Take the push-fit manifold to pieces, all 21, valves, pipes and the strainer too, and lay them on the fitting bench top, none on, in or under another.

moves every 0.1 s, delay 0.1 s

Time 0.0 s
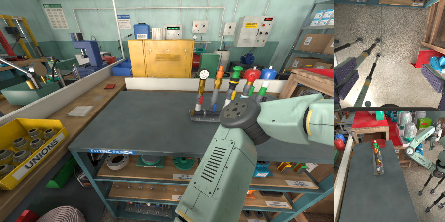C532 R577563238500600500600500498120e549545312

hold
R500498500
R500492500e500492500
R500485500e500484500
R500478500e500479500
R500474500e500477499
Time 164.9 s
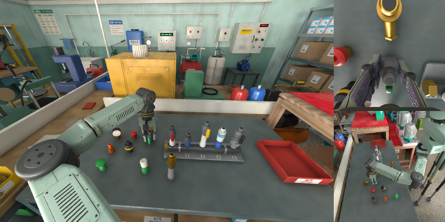C532 R476617372500600500600500497033e426567297

hold
hold
hold
hold
hold
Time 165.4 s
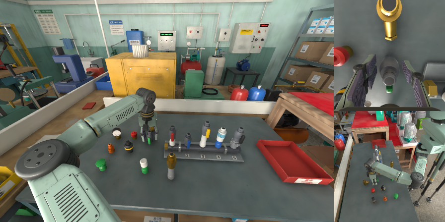C532 R476617372500600500600500497054e426567297

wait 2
R499495500
R499490500
R499482500
R499475500
R500468499
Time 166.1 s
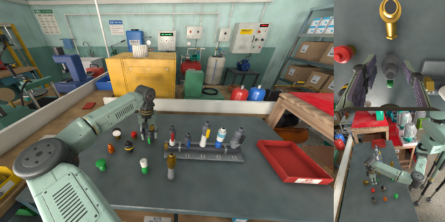C532 R475613373500600500600500497054e426565297

R501462499
R504458498
R510455497
R521458496
R531464495499501500500
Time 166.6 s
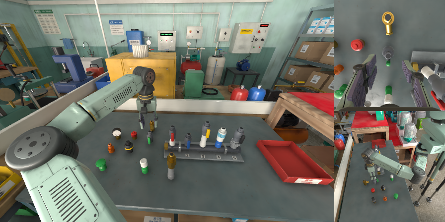C532 R477592372500600500600500497054e430554298

R537474491
R542479488500501500500
R545481486
R544481486500501500500
R543484488
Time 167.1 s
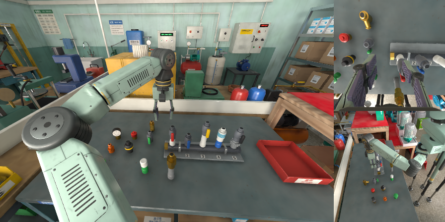C532 R498577366500600500600500496054e439545304

R541488490500501500500
R539491490
R538494489499501499500e520489509
R536497489
R535499490
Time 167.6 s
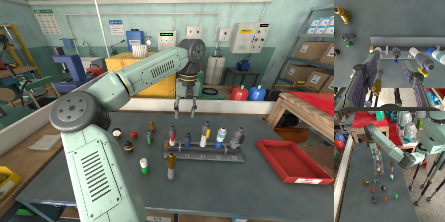C532 R520570360500600500600500494054e451538310

R532501493
R530502495
R528504495
R524508494
R516514495
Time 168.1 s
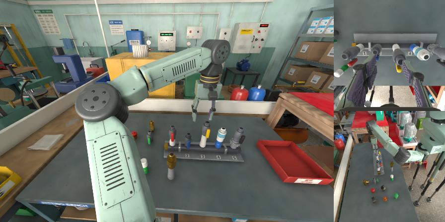C532 R538571356500600499600500494054e462536315

R509519497
R504520499
R501519500
R500517501
R500515501
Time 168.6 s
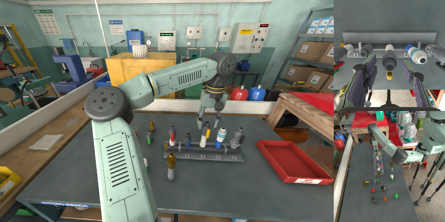C532 R543580354500600499600500494054e463539318

R499513500
R499511500
R499509500
R500507499
hold
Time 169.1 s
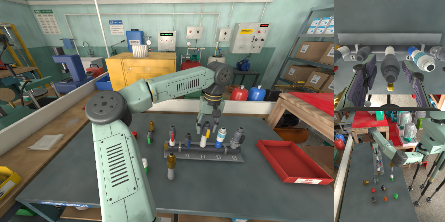C532 R543587354500600499600500494054e461543319

R501501500
hold
hold
R501500501500500500469
hold
R501500501
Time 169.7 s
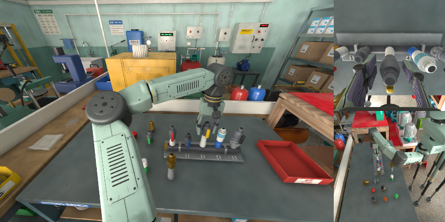C532 R543588354500600499600500494053e461543319

hold
hold
hold
hold
hold
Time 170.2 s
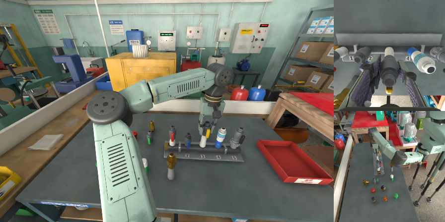C532 R543588355500600499600500494034e462543319

hold
R500499500
R500498500
hold
hold
hold
R501497500
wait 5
R501496500
hold
hold
R501495500
hold
hold
hold
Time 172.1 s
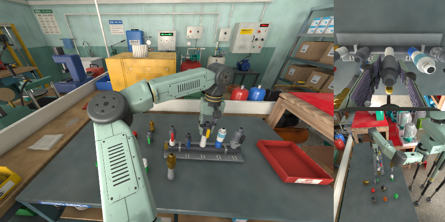C532 R543588355500600499600500494033e462543319

hold
R501494500
hold
hold
R500500500
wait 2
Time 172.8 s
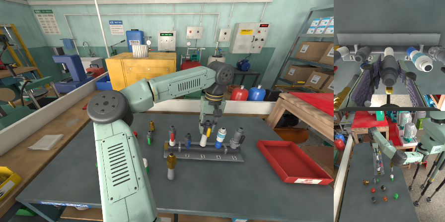C532 R544587355500600499600500494033e462542319

R500498500
R500496500
R500494500e501494497
R500493500
R500492501
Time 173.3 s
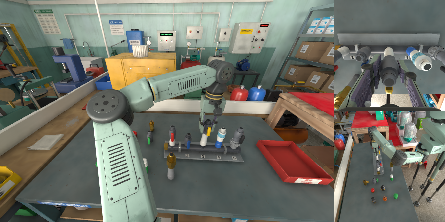C532 R544585355500600499600500494033e462541318

R500492502
R500495501
hold
hold
hold
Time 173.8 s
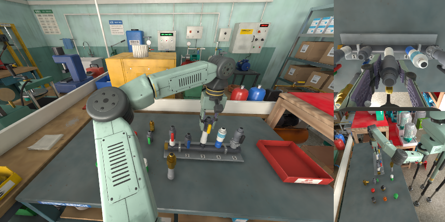C532 R544582355500600499600500494033e463540318

R499501500
R499503499
R499505499
R499506499
R499506499
R499505500
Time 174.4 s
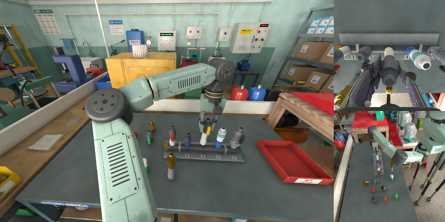C532 R543585355500600499600500494033e462541318

R499505500
R500508500
R500498501
hold
hold
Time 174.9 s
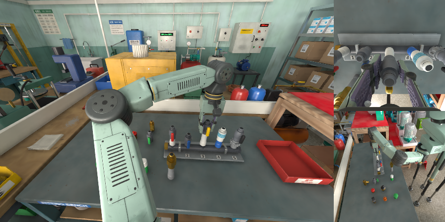C532 R543585355500600499600500494033e462541318

hold
hold
hold
R500500499
hold
hold
